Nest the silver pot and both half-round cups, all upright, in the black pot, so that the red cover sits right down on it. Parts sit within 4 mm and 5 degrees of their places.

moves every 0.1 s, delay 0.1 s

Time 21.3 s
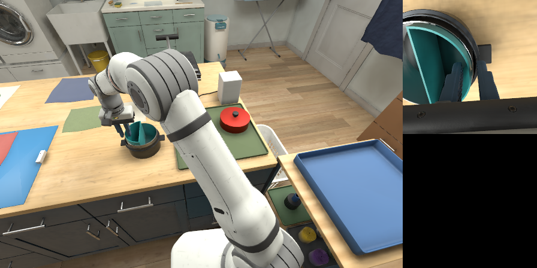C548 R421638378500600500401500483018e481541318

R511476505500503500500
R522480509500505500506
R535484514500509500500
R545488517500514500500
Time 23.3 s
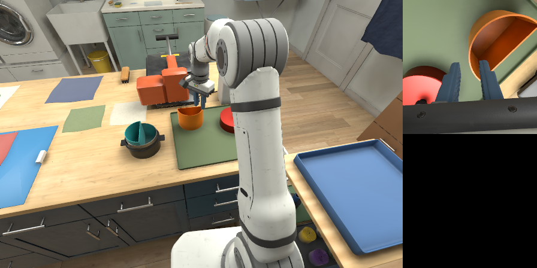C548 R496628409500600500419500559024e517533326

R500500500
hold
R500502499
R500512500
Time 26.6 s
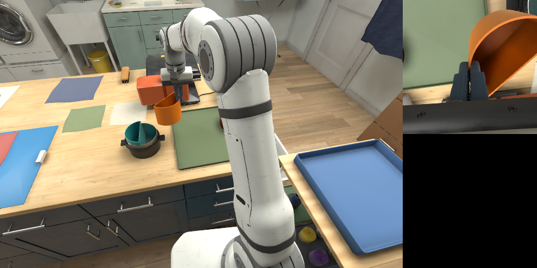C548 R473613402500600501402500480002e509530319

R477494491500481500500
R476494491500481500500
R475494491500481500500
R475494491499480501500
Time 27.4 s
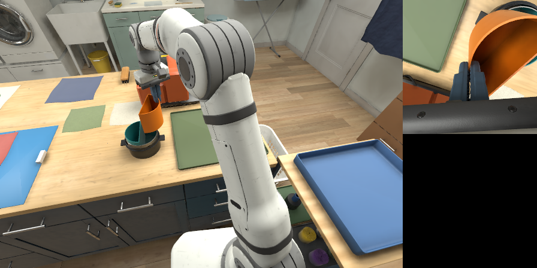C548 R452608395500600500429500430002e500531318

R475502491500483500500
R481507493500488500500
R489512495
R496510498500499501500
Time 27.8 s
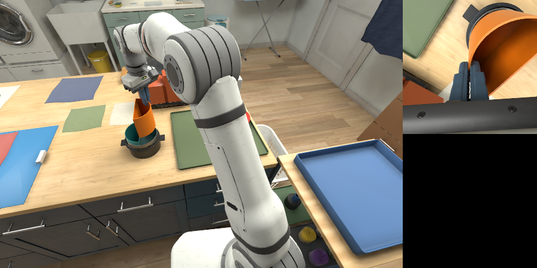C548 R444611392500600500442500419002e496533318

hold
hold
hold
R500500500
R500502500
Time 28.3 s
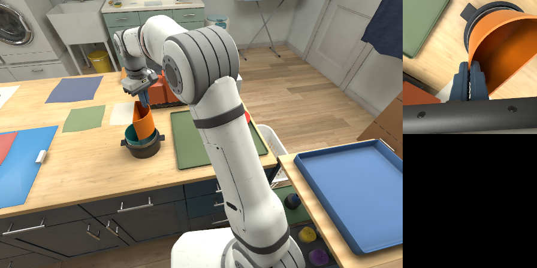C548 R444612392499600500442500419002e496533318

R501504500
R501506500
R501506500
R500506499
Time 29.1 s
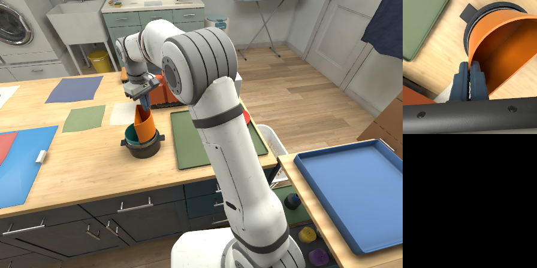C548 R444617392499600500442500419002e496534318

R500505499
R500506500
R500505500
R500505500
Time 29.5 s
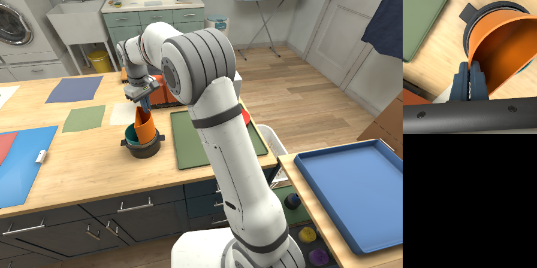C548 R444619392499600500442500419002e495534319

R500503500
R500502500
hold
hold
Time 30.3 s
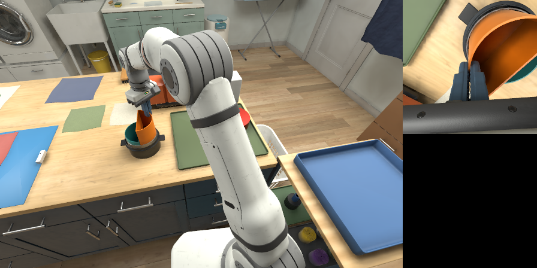C548 R444627392499600500442500419002e494536321

R501529500
R500525500
R499518500
R500511500
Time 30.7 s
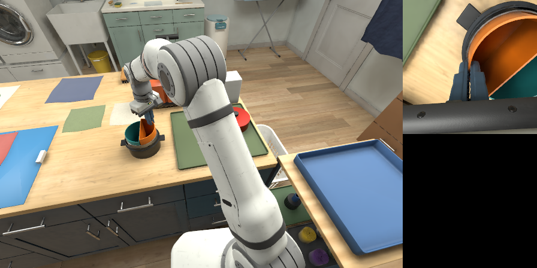C548 R444637392499600500442500419002e493538323

R500505499
hold
R500501500
R500501500500499500500
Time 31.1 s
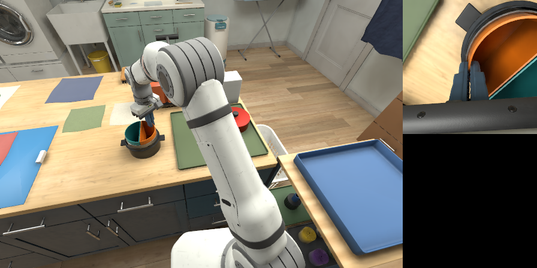C548 R444638392500600500442500419002e492539324

hold
hold
R500501500500500500516
hold
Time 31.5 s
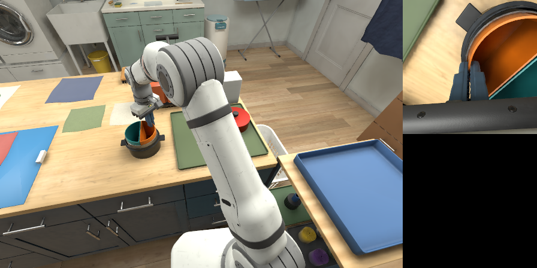C548 R444638392500600500442500418002e492539324

hold
hold
hold
hold
R500490500
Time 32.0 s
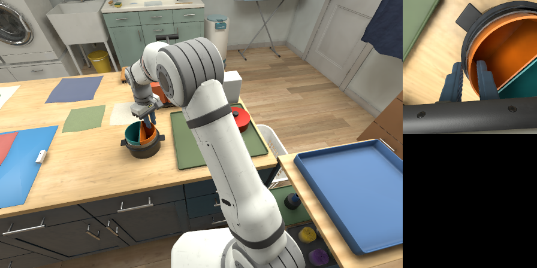C548 R444639392500600500442500418018e492539324

R502480500
R511476502
R523480506500500500532
R537487510
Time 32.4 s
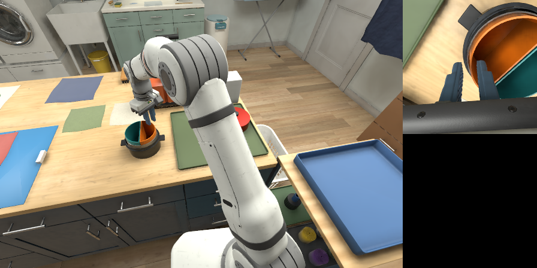C548 R447632393499600501442500418018e496536322

R548493511
R554497512
R556499513
R555500514
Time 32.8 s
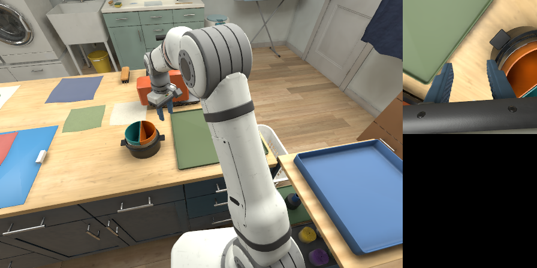C548 R463629397499600500442500418047e503533321

R555499514
R555499513
R554499513
R554499514500499499500
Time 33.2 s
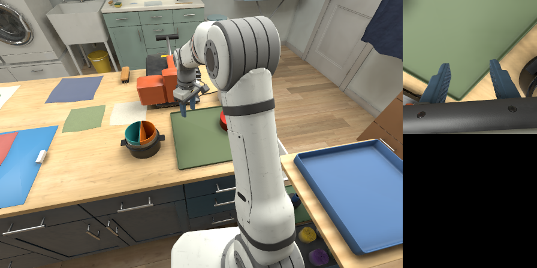C548 R486629403499600500442500418050e513531322

R554499515
R555499515
R556500514
R556501515
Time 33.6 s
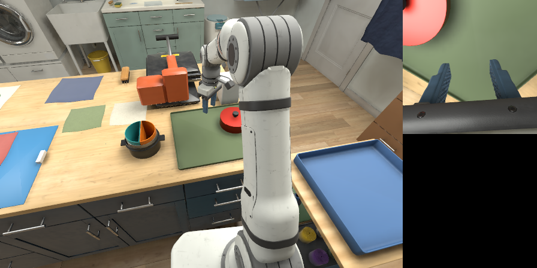C548 R509628408499600500443500418050e522531325

R555503515
R549506513
R541509511
R526513507
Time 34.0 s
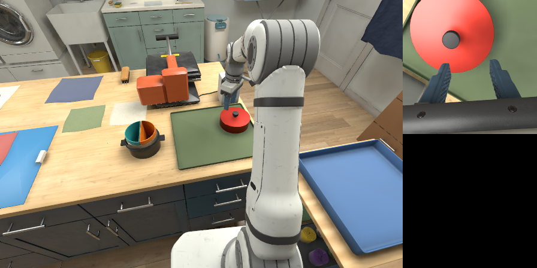C548 R533630415499600500443500418050e533534330

R513515504
R503511500
hold
hold
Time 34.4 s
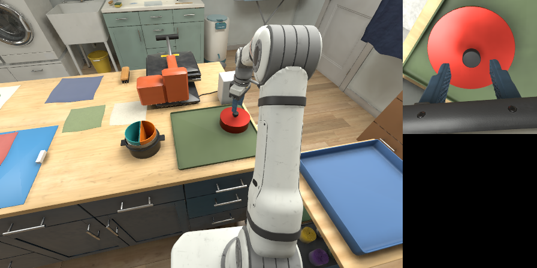C548 R538635416500600500443500418050e534536332

R500499500
R500502500
R499511500
R498522499
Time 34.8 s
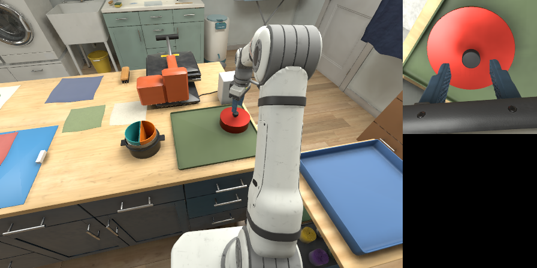C548 R538636416500600500443500418050e534536333

R499526500
R500523500
R500513499
R500505499
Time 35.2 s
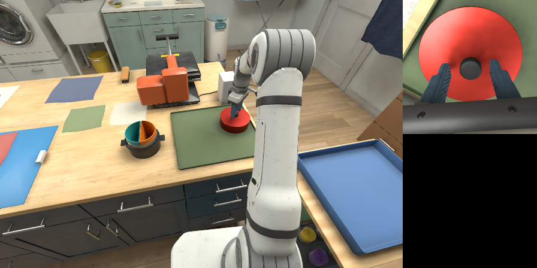C548 R538645416500600500443500418050e534539336

hold
R500500500501500500460
R500500500500500500460
R500499500500500500460
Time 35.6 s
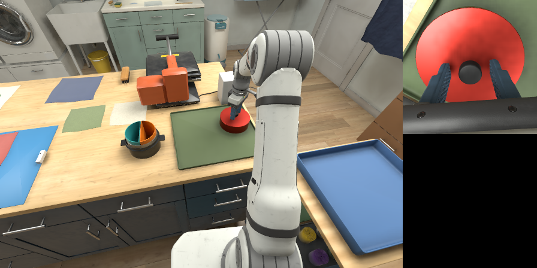C548 R538646416500600501443501418048e534539336

R500499500500500500460
R500500500500500500466
hold
R500500500
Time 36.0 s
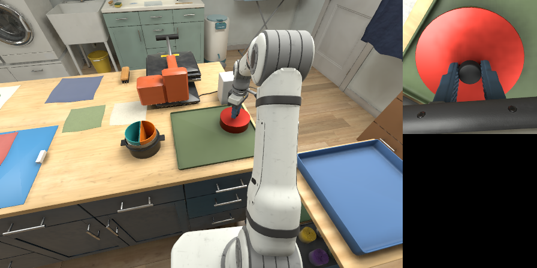C548 R538646416500600500443500418027e534539336

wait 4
R499490499
R495480498
R483472494
R470471490
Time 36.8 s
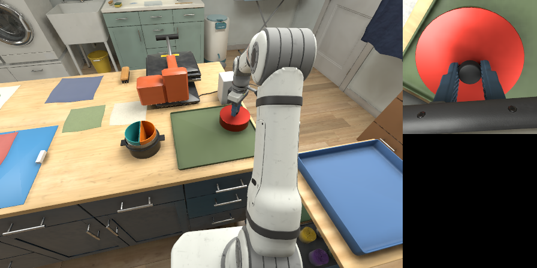C548 R536641415500600500443500418027e534538334

R458473486
R452476484
R450479482
R450481481
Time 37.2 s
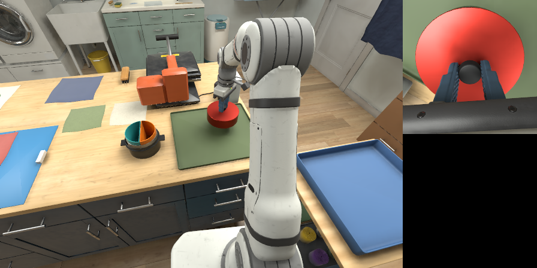C548 R516630409500600501443501418027e525531325

R450484480
R449485481
R448487481
R447487481
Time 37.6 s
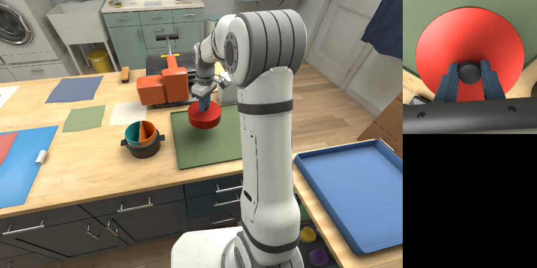C548 R495624401500600501443501418027e517527318

R447487481
R448486482
R448486482
R448485481
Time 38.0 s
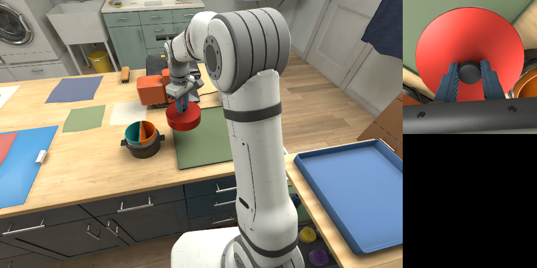C548 R476619394500600501443501418027e512527315

R449486482
R449487483
R449490484
R450493483
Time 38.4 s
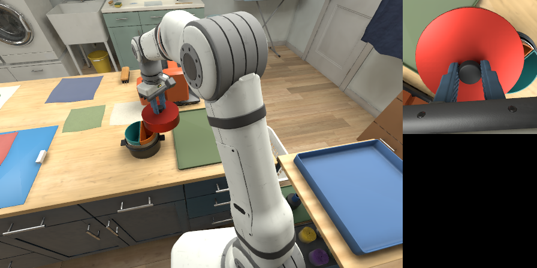C548 R455614387500600500443501418027e504527312

R454500484
R461506486
R475513491
R488517495
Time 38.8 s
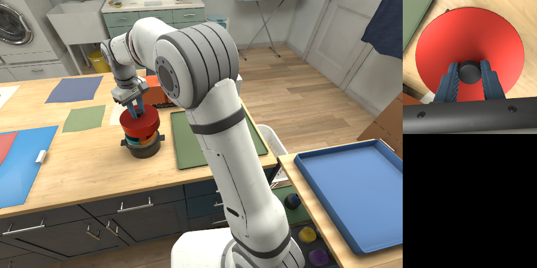C548 R436615381500600500443501418027e494531312

R497513498
hold
hold
hold
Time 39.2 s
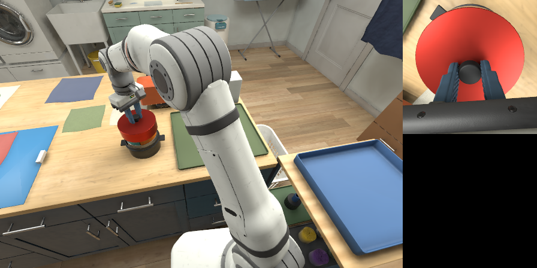C548 R435619380500600500443500418027e493532313

hold
R499508499
R498517498
R498523498
R500521499
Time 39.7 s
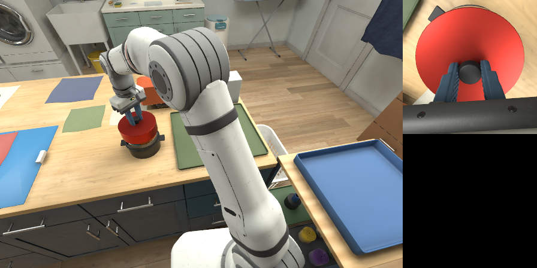C548 R435624380500600500443500418027e491533314

R501516499
R500511500
R500508500
R500507500
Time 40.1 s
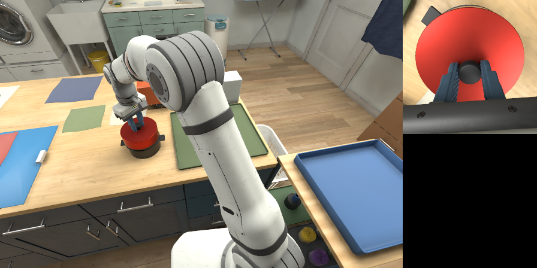C548 R435630380500600500443500418027e490534315

R500504500
hold
hold
R500501500500500500523
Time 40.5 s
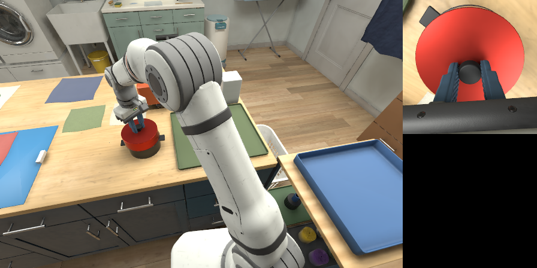C548 R435632380500600500443500418027e490535316

hold
hold
hold
hold
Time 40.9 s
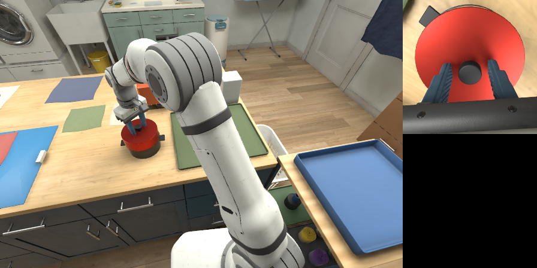C548 R435632380500600500443500418050e490535316

hold
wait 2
R501488499
R501476499500500500540
R503463496501500500540
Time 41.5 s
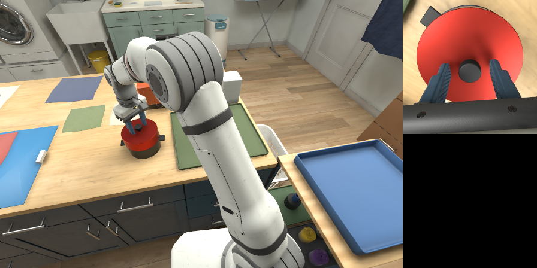C548 R435629380500600500443500418050e490534315

R506458492500500500540
R513458482500500500540
R520464475500500500540
R521474474500500500539
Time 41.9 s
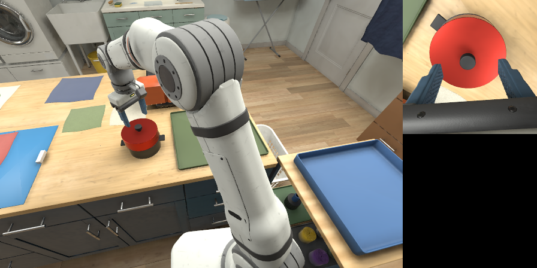C548 R440611373500600501443501418080e498526305

R517484480
R509494489
R503498496
hold
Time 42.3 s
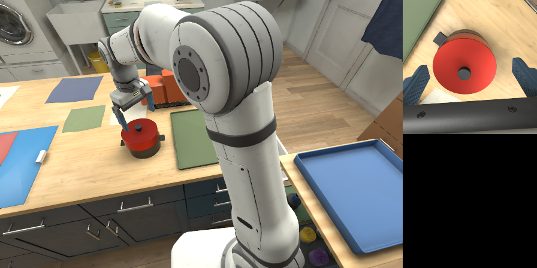C548 R444607368500600501443501418110e503522300

hold
hold
hold
hold
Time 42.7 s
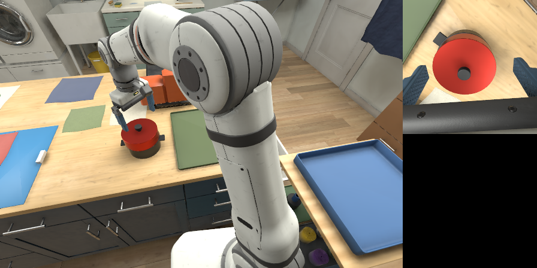C548 R444607368500600501443501418110e503522300

hold
hold
hold
hold
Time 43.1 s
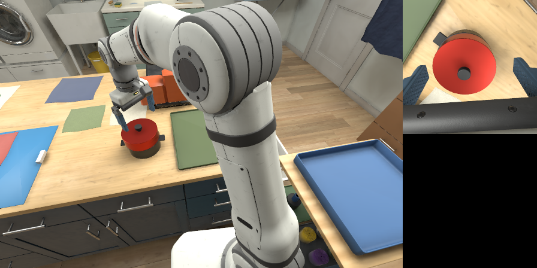C548 R444607368500600501443501418110e503522300

done
